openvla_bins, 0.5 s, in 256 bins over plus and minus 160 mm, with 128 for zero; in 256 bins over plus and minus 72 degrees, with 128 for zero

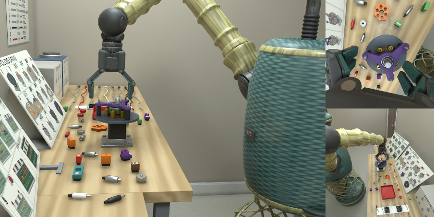R -166 -38 1075, -6 97 23, 98 2 17, 108. Camera 375, 5 -97 -23

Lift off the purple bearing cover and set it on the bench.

128 141 131 128 128 128 246
